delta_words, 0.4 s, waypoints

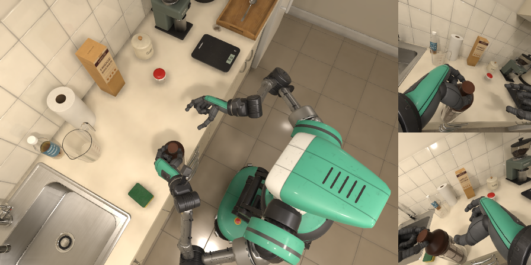R -11 874 364, -73 51 -46, -53 0 85, 47, tips 15 4 124, 15 89 125, 6 44 74, -10 40 66, -22 39 60. L -89 886 246, 21 56 80, 97 -2 -24, 17, tips 14 -24 124, 16 -68 125, 6 -45 63, -10 -43 56, -22 -42 51. Camera 1156, 1 94 33, 100 -1 0

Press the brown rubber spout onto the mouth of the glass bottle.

R away 1 close 1t500500500i500500500m500500500r500500500l500500499 L down 6 away 2 tipaway 0 close 15t503484496i501515496m500500500r500500500l501501501
